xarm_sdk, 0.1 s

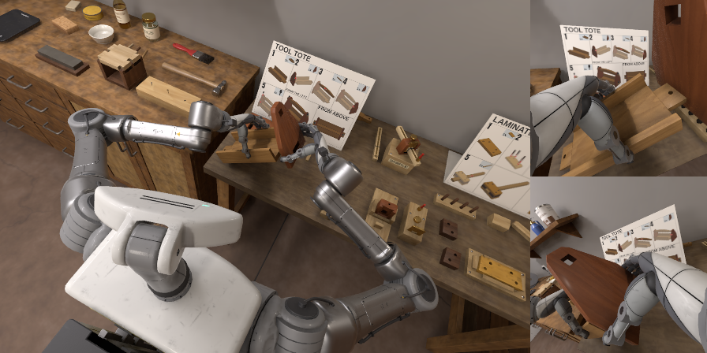R 600 -30 1086, 0 87 -48, 100 0 -1, 104, tips 8 -18 128, 25 125 126, 7 126 126, -11 125 124. L 601 81 1015, 0 -62 -78, -100 0 0, 104, tips 9 12 131, 25 -120 130, 7 -119 130, -11 -119 129. Base. Camera -12 -151 1815, 52 16 -84, 43 -90 10
right.set_servo_cartesian([600.2, -29.8, 1086.2, -179.4, -61.0, 89.3])
right.set_gripper_position(850)
right.move_thumb(7.9, -18.3, 128.0)
right.move_index(24.8, 125.4, 125.7)
right.move_middle(6.9, 125.7, 126.1)
right.move_ring(-11.1, 124.7, 124.4)
left.set_servo_cartesian([601.1, 81.0, 1015.0, -179.9, -38.4, -90.1])
left.set_gripper_position(850)
left.move_thumb(8.6, 12.1, 130.9)
left.move_index(25.1, -119.8, 130.1)
left.move_middle(7.2, -119.4, 130.3)
left.move_ring(-10.9, -118.8, 128.9)
base.move(0.0, 0.0, 0.0)

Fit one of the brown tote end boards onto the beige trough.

right.set_servo_cartesian([602.8, -30.8, 1083.8, -179.4, -61.1, 89.3])
right.move_thumb(0.9, 6.7, 133.0)
right.move_index(25.1, 115.0, 130.0)
right.move_middle(7.6, 121.2, 127.2)
right.move_ring(-10.8, 115.7, 127.4)
left.set_servo_cartesian([601.0, 81.3, 1015.8, -180.0, -38.3, -90.0])
left.set_gripper_position(825)
left.move_thumb(2.6, -11.1, 132.9)
left.move_index(24.0, -102.1, 135.0)
left.move_middle(7.5, -114.5, 131.2)
left.move_ring(-10.1, -108.0, 131.8)
base.move(0.1, 0.0, 0.0)
